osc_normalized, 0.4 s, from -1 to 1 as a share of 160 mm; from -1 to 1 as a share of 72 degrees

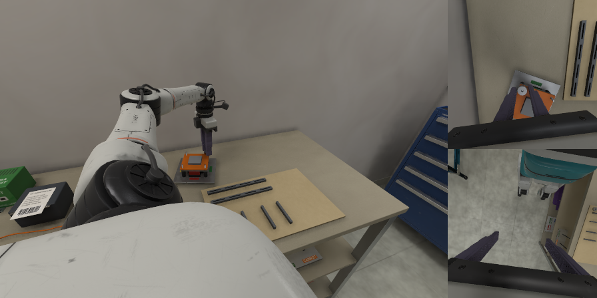R 371 -104 1205, 0 0 -100, 0 100 0, 128. L 271 766 934, 0 0 -100, 12 -99 0, 33. Base. Head 70 33. Camera 101 84 1393, 29 79 -54, 94 -34 0

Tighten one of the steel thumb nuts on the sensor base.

[0.000, 0.000, 0.000, 0.000, 0.000, 0.000, -1.00, 0.004, 0.003, -0.005, 0.002, 0.000, 0.670, 0.48, 0.000, 0.000, 0.000, 0.000, 0.000]
